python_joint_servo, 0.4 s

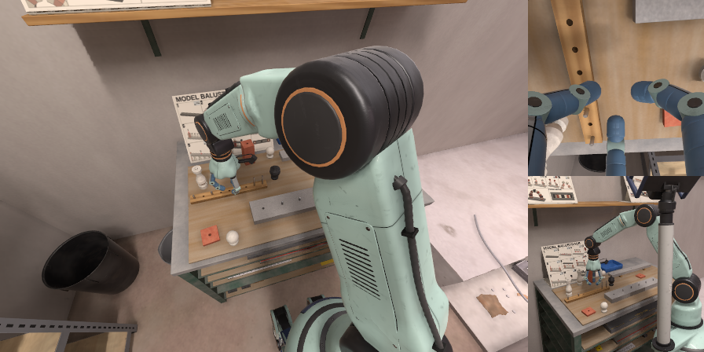R joints -25 24 95 -4 55 -120, 454 215 126, 0 -1 -100, -84 54 0, 32, tips 0 -24 147, 20 12 146, -21 12 146. Torso joints 280. Base. Head -14 50. Camera 47 192 646, 62 -16 -77, -24 -97 0
arm.servo_j([-0.441, 0.414, 1.661, -0.076, 0.954, -2.094])
arm.gripper.move(0.032)
arm.move_thumb(0.000, -0.024, 0.147)
arm.move_index(0.020, 0.012, 0.146)
arm.move_middle(-0.021, 0.012, 0.146)
torso.move(0.280)
base.move(0.000, 0.000, 0.000)
head.move(-0.244, 0.872)

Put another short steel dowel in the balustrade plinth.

arm.servo_j([-0.510, 0.609, 1.354, -0.073, 1.063, -2.042])
arm.move_thumb(0.000, -0.024, 0.146)
arm.move_index(0.021, 0.012, 0.147)
arm.move_middle(-0.021, 0.013, 0.146)
head.move(-0.244, 0.873)
